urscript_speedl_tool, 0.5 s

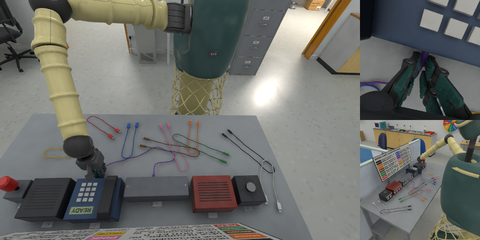R -317 731 287, 0 100 0, -100 0 -4, 11. Base. Camera 1593, 5 77 64, 100 -6 0

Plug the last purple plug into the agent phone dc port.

speedl(in_tool([0.008, 0.000, 0.000, 0.00, -0.01, 0.00]), a=5)
rq_move(255)
set_base([0.000, 0.000, 0.000])
